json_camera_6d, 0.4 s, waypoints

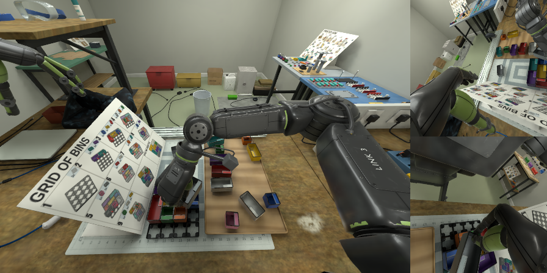R -67 184 389, 0 71 71, -60 56 -57, 0, tips 15 39 124, 17 52 126, 7 45 64, -10 41 58, -22 42 52. L -349 -83 306, 0 72 69, -69 50 -52, 96, tips 15 12 123, 21 -106 124, 4 -106 125, -13 -107 122, -28 -104 102. Base. Camera 541, 0 -72 -69
{"right": {"position": [-0.067, 0.184, 0.389], "rotation": [0.799, 0.425, -0.424, -0.601, 0.565, -0.566], "gripper": 0.000, "thumb": [0.015, 0.039, 0.124], "index": [0.017, 0.052, 0.126], "middle": [0.007, 0.045, 0.064], "ring": [-0.010, 0.041, 0.058], "little": [-0.022, 0.042, 0.052]}, "left": {"position": [-0.349, -0.083, 0.306], "rotation": [0.721, 0.480, -0.500, -0.692, 0.500, -0.520], "gripper": 0.096, "thumb": [0.015, 0.012, 0.123], "index": [0.021, -0.106, 0.124], "middle": [0.004, -0.106, 0.125], "ring": [-0.013, -0.107, 0.122], "little": [-0.028, -0.104, 0.102]}, "base": [0.000, 0.000, 0.000]}

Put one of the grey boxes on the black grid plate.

{"right": {"position": [-0.038, 0.232, 0.353], "rotation": [0.986, 0.115, -0.118, -0.164, 0.700, -0.695], "gripper": 0.000, "thumb": [0.016, 0.047, 0.122], "index": [0.018, 0.045, 0.123], "middle": [0.007, 0.045, 0.064], "ring": [-0.010, 0.042, 0.058], "little": [-0.022, 0.042, 0.052]}, "left": {"position": [-0.349, -0.083, 0.306], "rotation": [0.721, 0.479, -0.500, -0.693, 0.499, -0.521], "gripper": 0.096, "thumb": [0.015, 0.012, 0.123], "index": [0.021, -0.106, 0.124], "middle": [0.004, -0.106, 0.125], "ring": [-0.013, -0.107, 0.122], "little": [-0.028, -0.104, 0.102]}, "base": [0.000, 0.000, 0.000]}
